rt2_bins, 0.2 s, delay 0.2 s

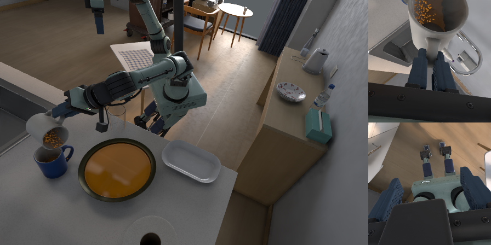R 297 22 279, 0 0 -100, 0 -100 0, 94. L 456 517 224, 78 -27 -57, 63 33 70, 14. Camera 340 1069 710, -35 -63 -70, -93 34 15

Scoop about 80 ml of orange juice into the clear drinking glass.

0 128 128 128 128 128 128 0 97 144 121 134 133 135 255
